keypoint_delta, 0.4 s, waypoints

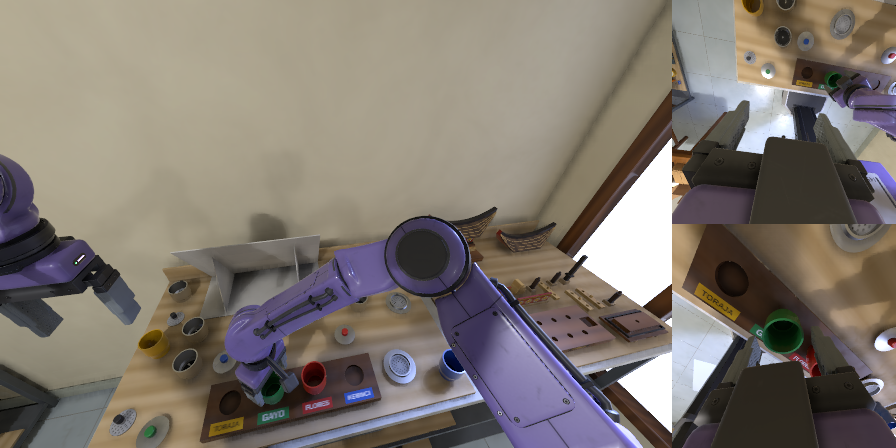R -154 611 229, 0 100 0, 45 0 90, 74. L -356 305 194, 0 100 0, 98 0 18, 94. Base. Camera 716, 0 58 81, 100 0 0

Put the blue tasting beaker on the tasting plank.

R590466512491499505509499495 L501500500 B500500500
